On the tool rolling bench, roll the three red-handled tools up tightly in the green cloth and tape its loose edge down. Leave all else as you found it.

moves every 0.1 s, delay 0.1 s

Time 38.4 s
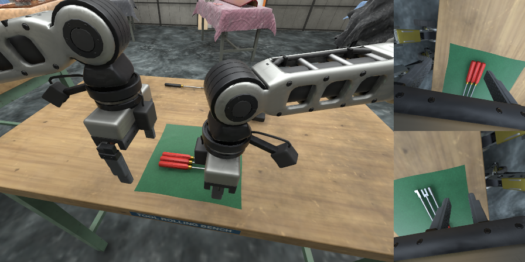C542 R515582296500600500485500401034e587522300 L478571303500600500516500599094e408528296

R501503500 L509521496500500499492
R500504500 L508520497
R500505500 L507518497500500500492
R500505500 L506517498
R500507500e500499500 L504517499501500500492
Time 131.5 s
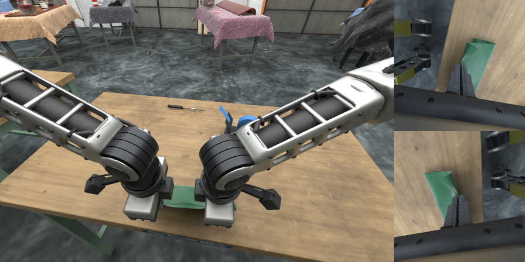C542 R515604292501599513492513401002e580525303 L482604293501599512508488599002e420514300

R500512495504500499500 L499513495503500500500
R501513497503500499500 L499513497503500500500
R501512498502500500500 L500513498503500500500
R500511499502500500500 L500512498502500500500
R499512499502500500500e493505502 L500512499502500500500
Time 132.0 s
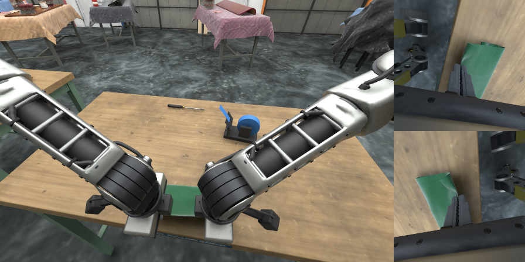C542 R516611290501598519492519402002e576529304 L482611291501598517508482598002e423521303

R499511501502500500500 L500512500502500500500
R500510501503500500500 L500511500
R500509501 L500508501501500500500
R500507501502500500515 L500506502501500500515
R500503501502500500510 L500504501501500500510
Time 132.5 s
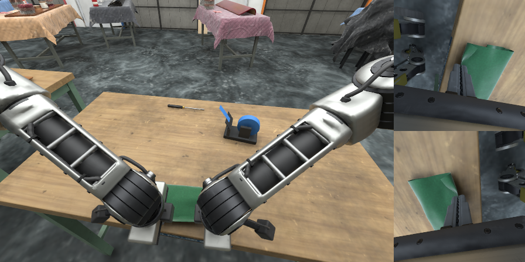C542 R515617290501597523492523403003e573533305 L482617291501598520508480598002e425525304

hold
R500500500
R500500500499500500514 L500499500500500500514
hold
L500500500
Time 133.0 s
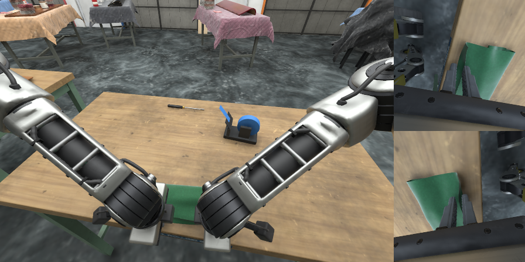C542 R515618290501597524492524403026e573533305 L482618291501598521508479598026e425526304

hold
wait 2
R500499500 L500499500
R500495499497500500500 L499495499497500500500
R500491499493500500500 L499490498494500500500
R499487498491500501500 L500487498493500500500
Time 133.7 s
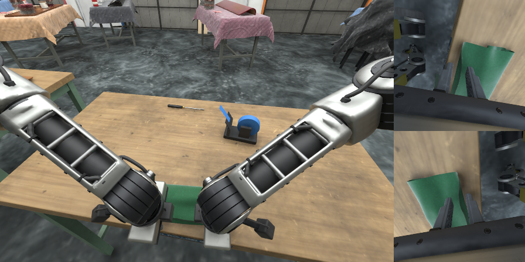C542 R515615290502598519492519402026e575531304 L482615291501599516508484598026e423523304

R499485497490500501500 L500485499493500501500
R502486499490500501500 L498486501492500501500
R504488502490500501500 L496489503490500501500
R507490505490500501500 L494490507489500501500
R510492508489500501500 L492490511490500501500
